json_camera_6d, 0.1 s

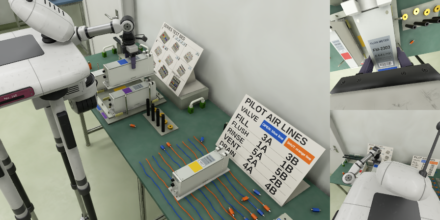R -185 -250 1568, -1 77 63, 53 54 -65, 58. Base. Camera 1082, 1 -77 -64
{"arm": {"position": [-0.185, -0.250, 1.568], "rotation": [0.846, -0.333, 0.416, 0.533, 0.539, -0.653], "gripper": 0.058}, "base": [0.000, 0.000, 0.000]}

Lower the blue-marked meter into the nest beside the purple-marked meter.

{"arm": {"position": [-0.210, -0.260, 1.611], "rotation": [0.842, -0.340, 0.419, 0.540, 0.537, -0.648], "gripper": 0.048}, "base": [0.000, 0.000, 0.000]}
